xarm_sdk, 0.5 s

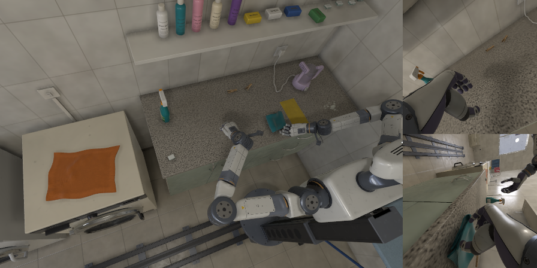R 467 -82 43, 66 10 -74, -13 99 2, 32, tips 16 15 125, 15 79 125, 6 44 74, -10 40 66, -21 39 59. L 500 313 162, 8 -11 -99, -100 0 -9, 47, tips 15 -15 125, 21 -78 125, 4 -78 125, -13 -78 122, -28 -80 109. Base. Camera 123 729 1196, 37 -23 -90, -34 -94 10
right.set_servo_cartesian([466.9, -82.1, 42.9, 178.2, 41.8, -173.8])
right.set_gripper_position(282)
right.move_thumb(15.6, 14.6, 124.6)
right.move_index(15.4, 79.2, 124.9)
right.move_middle(5.7, 43.5, 73.9)
right.move_ring(-9.7, 40.1, 65.9)
right.move_little(-21.4, 38.9, 59.4)
left.set_servo_cartesian([500.3, 313.0, 161.7, -175.1, -6.2, -90.6])
left.set_gripper_position(420)
left.move_thumb(15.2, -15.4, 124.7)
left.move_index(20.8, -78.0, 125.2)
left.move_middle(4.3, -77.7, 125.1)
left.move_ring(-12.6, -78.0, 121.8)
left.move_little(-27.8, -80.1, 109.2)
base.move(0.0, 0.0, 0.0)

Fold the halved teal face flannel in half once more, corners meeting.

right.set_servo_cartesian([467.0, -82.1, 42.9, 178.2, 41.7, -173.9])
right.set_gripper_position(432)
right.move_thumb(11.7, -4.0, 125.1)
right.move_index(15.4, 79.3, 124.8)
right.move_middle(5.7, 43.5, 74.0)
right.move_little(-20.9, 38.7, 59.1)
left.set_servo_cartesian([500.4, 313.0, 161.5, -175.1, -6.2, -90.6])
left.set_gripper_position(422)
left.move_thumb(15.2, -15.5, 124.7)
left.move_index(20.9, -77.8, 125.1)
left.move_middle(4.3, -77.9, 125.1)
left.move_ring(-12.6, -78.1, 121.8)
left.move_little(-28.0, -80.3, 109.4)
